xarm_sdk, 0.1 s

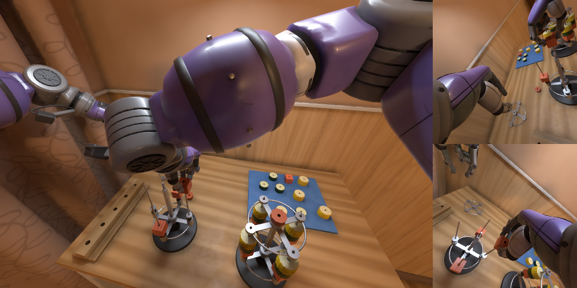R 375 80 242, 0 0 -100, 98 -21 0, 24, tips 15 28 124, 24 67 125, 6 67 125, -11 43 56. L 524 261 261, 13 -10 -99, -36 92 -14, 10, tips 15 -29 124, 15 -65 125, 7 -43 74, -10 -40 66. Base. Camera 113 0 535, 82 0 -57, 0 -100 0
right.set_servo_cartesian([374.7, 80.2, 241.8, -179.9, 0.3, 78.1])
right.set_gripper_position(209)
right.move_thumb(14.7, 28.3, 123.6)
right.move_index(23.8, 67.0, 125.1)
right.move_middle(6.3, 66.8, 124.9)
right.move_ring(-10.8, 43.3, 55.8)
left.set_servo_cartesian([524.1, 261.3, 261.2, -171.9, 4.9, -158.0])
left.set_gripper_position(85)
left.move_thumb(15.0, -29.4, 124.3)
left.move_index(15.2, -64.7, 125.5)
left.move_middle(6.5, -43.3, 74.0)
left.move_ring(-9.8, -40.3, 66.1)
base.move(0.0, 0.0, 0.0)

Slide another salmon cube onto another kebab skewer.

right.set_servo_cartesian([374.8, 80.2, 235.8, -179.9, 0.3, 78.2])
right.set_gripper_position(81)
right.move_thumb(15.3, 35.1, 122.0)
right.move_index(23.0, 64.1, 124.6)
right.move_middle(6.1, 62.6, 122.9)
left.set_servo_cartesian([524.1, 261.2, 261.3, -171.9, 4.9, -158.0])
left.move_thumb(15.1, -28.6, 125.0)
left.move_index(15.2, -64.8, 125.1)
left.move_middle(6.5, -43.4, 74.2)
left.move_ring(-9.9, -40.3, 65.5)
